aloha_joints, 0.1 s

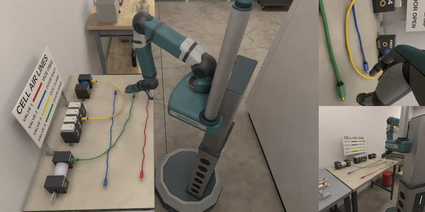R joints -1 63 129 -66 -53, 507 -10 74, 43 -47 -77, 76 65 2, 26, tips 15 18 124, 15 75 125, 7 44 74. Torso joints 852. Base. Camera -170 784 1107, 33 -57 -75, -86 -52 1
[-0.017, 1.106, 2.257, -1.152, -0.929, 0.28, 0.015, 0.018, 0.124, 0.015, 0.075, 0.125, 0.007, 0.044, 0.074, 0.852, 0.000, 0.000, 0.000]

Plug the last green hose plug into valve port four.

[0.008, 1.196, 2.204, -1.208, -1.014, 0.27, 0.015, 0.019, 0.124, 0.015, 0.075, 0.125, 0.007, 0.044, 0.074, 0.853, 0.000, 0.000, 0.000]
